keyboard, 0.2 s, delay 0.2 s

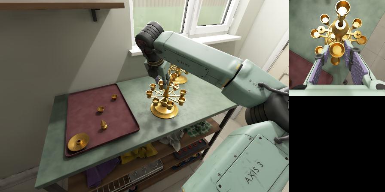R 83 303 493, 27 88 39, 82 0 -57, 35. Base. Camera 521, 0 62 79, 100 0 0

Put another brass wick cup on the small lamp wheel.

> z11
